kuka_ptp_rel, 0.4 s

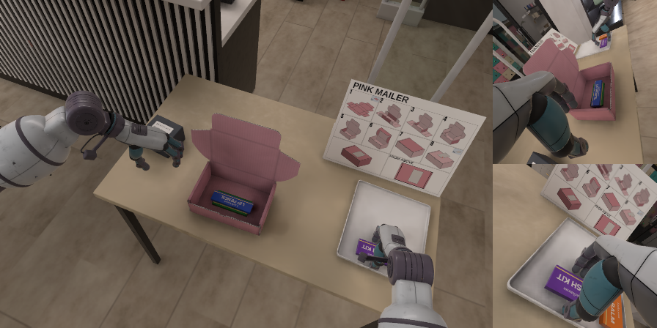R joints 43 50 -25 86 45 -58 15, 770 -475 25, 2 0 -100, 100 0 2, 63, tips 21 16 153, 29 99 155, 6 99 155. L joints 60 49 -37 105 78 -70 -18, 691 203 200, 5 -7 -100, -55 83 -9, 66, tips 21 -15 153, 30 -101 154, 6 -101 155. Torso joints 529. Base. Camera 290 -219 993, 52 20 -83, 40 -92 3

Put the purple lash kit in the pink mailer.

R: PTP_REL {A1 0.06, A2 -0.04, A3 -0.03, A4 -0.10, A5 0.01, A6 0.01, A7 -0.05}
R: GRIP(44.0)
R: SET_thumb({thumb_x 0.9, thumb_y 10.8, thumb_z -0.2})
R: SET_index({index_x 0.0, index_y -8.0, index_z 0.0})
R: SET_middle({middle_x 0.0, middle_y -8.9, middle_z 0.0})
L: PTP_REL {A1 0.04, A2 -0.05, A3 -0.03, A4 -0.09, A5 -0.01, A6 -0.02, A7 -0.03}
